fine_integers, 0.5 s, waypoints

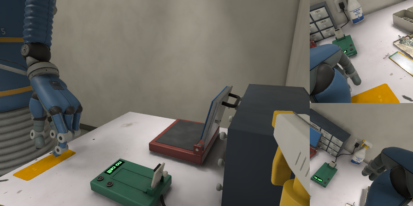R 653 -283 400, 0 0 -100, 100 0 0, 154, tips 26 -17 196, 37 167 199, 7 168 200, -22 168 194. L 615 -147 46, -4 -25 -97, -100 0 4, 34, tips 28 -33 186, 28 -117 188, 11 -70 120, -18 -65 107. Camera 1143 -416 328, -49 82 -29, 87 50 -3
65326,-28314,40002,-22207,-22210,14,15360,2639,-1733,19637,3709,16702,19851,699,16783,19960,-2204,16840,19372,61548,-14728,4625,20764,-20549,2227,3441,2763,-3294,18598,2846,-11689,18764,1068,-6961,11990,-1840,-6464,10658

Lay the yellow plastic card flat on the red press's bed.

65294,-28267,40056,-22205,-22227,24,15360,2630,-1731,19637,3712,16702,19851,695,16783,19960,-2208,16840,19372,60714,-15337,71,20692,-20549,2222,3469,2767,-3279,18600,2850,-11697,18760,1068,-6919,11988,-1840,-6466,10728
